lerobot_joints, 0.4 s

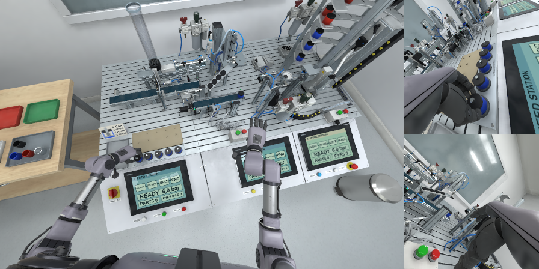R joints -9 6 114 164 35 -167, 524 -216 210, 56 -21 -80, 82 -2 57, 96, tips 15 -12 123, 26 105 124, 5 106 125, -16 106 122, -40 102 103. L joints -21 40 98 65 -45 -44, 349 414 46, 2 -2 -100, -81 59 -3, 31, tips 15 -22 124, 22 -69 125, 5 -68 125, -12 -43 56, -28 -40 51. Torso joints 599. Base. Camera 216 6 886, 36 4 -93, 11 -99 0
{"right_j1.pos": -8.8, "right_j2.pos": 5.6, "right_j3.pos": 114.5, "right_j4.pos": 163.7, "right_j5.pos": 35.2, "right_j6.pos": -167.5, "right_grip.pos": 100, "right_thumb_x.pos": 15.0, "right_thumb_y.pos": -12.0, "right_thumb_z.pos": 123.1, "right_index_x.pos": 25.9, "right_index_y.pos": 105.4, "right_index_z.pos": 124.4, "right_middle_x.pos": 5.0, "right_middle_y.pos": 106.2, "right_middle_z.pos": 125.3, "right_ring_x.pos": -16.1, "right_ring_y.pos": 106.2, "right_ring_z.pos": 121.7, "right_little_x.pos": -39.7, "right_little_y.pos": 102.0, "right_little_z.pos": 103.2, "left_j1.pos": -20.5, "left_j2.pos": 39.8, "left_j3.pos": 98.4, "left_j4.pos": 64.8, "left_j5.pos": -44.7, "left_j6.pos": -44.2, "left_grip.pos": 32, "left_thumb_x.pos": 14.9, "left_thumb_y.pos": -22.5, "left_thumb_z.pos": 124.1, "left_index_x.pos": 22.4, "left_index_y.pos": -68.9, "left_index_z.pos": 125.1, "left_middle_x.pos": 5.0, "left_middle_y.pos": -68.3, "left_middle_z.pos": 124.7, "left_ring_x.pos": -11.8, "left_ring_y.pos": -42.9, "left_ring_z.pos": 55.9, "left_little_x.pos": -27.8, "left_little_y.pos": -40.3, "left_little_z.pos": 51.0, "t1.pos": 598.6, "forward.pos": 0.0, "left.pos": 0.0, "turn_left.pos": 0.0}

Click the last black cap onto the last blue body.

{"right_j1.pos": -8.7, "right_j2.pos": 5.7, "right_j3.pos": 114.5, "right_j4.pos": 163.7, "right_j5.pos": 35.3, "right_j6.pos": -167.5, "right_grip.pos": 100, "right_thumb_x.pos": 15.0, "right_thumb_y.pos": -11.9, "right_thumb_z.pos": 123.1, "right_index_x.pos": 25.9, "right_index_y.pos": 105.4, "right_index_z.pos": 124.4, "right_middle_x.pos": 5.0, "right_middle_y.pos": 106.2, "right_middle_z.pos": 125.3, "right_ring_x.pos": -16.1, "right_ring_y.pos": 106.2, "right_ring_z.pos": 121.8, "right_little_x.pos": -39.7, "right_little_y.pos": 102.0, "right_little_z.pos": 103.2, "left_j1.pos": -21.0, "left_j2.pos": 40.6, "left_j3.pos": 99.5, "left_j4.pos": 64.7, "left_j5.pos": -44.6, "left_j6.pos": -43.0, "left_grip.pos": 17, "left_thumb_x.pos": 16.2, "left_thumb_y.pos": -37.2, "left_thumb_z.pos": 121.1, "left_index_x.pos": 21.5, "left_index_y.pos": -61.3, "left_index_z.pos": 123.4, "left_middle_x.pos": 5.0, "left_middle_y.pos": -63.0, "left_middle_z.pos": 123.2, "left_ring_x.pos": -11.8, "left_ring_y.pos": -42.9, "left_ring_z.pos": 55.6, "left_little_x.pos": -27.6, "left_little_y.pos": -40.4, "left_little_z.pos": 51.5, "t1.pos": 598.5, "forward.pos": -0.1, "left.pos": 0.2, "turn_left.pos": 0.0}
